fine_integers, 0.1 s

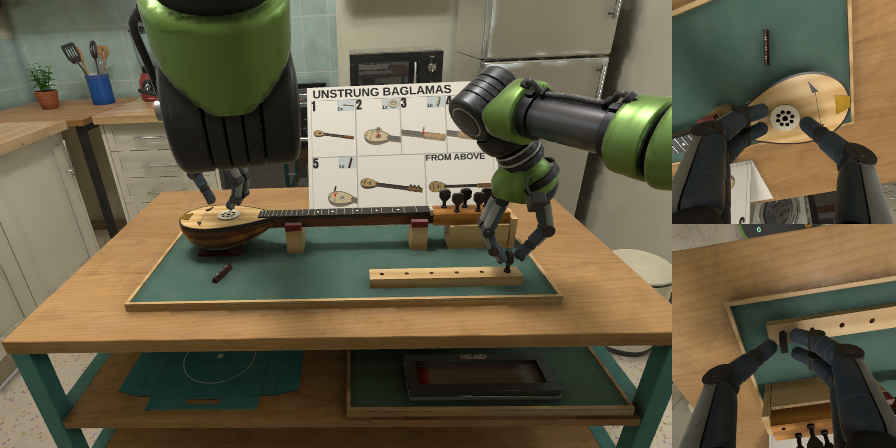R 487 -71 948, 0 4 -100, 4 100 4, 14, tips 0 -16 146, 12 15 147, -12 15 147. L 599 410 1005, 0 0 -100, 35 94 0, 34, tips 0 26 145, 12 -25 146, -12 -25 147. Base. Camera -102 162 1289, 90 6 -44, 4 -100 -5
48731,-7149,94823,628,31369,651,1446,0,-1643,14567,1152,1515,14682,-1151,1511,14653,59853,41046,100502,-5648,-30889,18,3398,0,2611,14541,1152,-2497,14644,-1151,-2495,14661,0,0,0

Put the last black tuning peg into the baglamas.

48658,-7207,94360,637,31370,647,1491,0,-1670,14576,1152,1527,14678,-1152,1600,14665,59854,41041,100506,-5648,-30889,15,3382,0,2620,14536,1151,-2510,14638,-1152,-2507,14655,12,7,-2
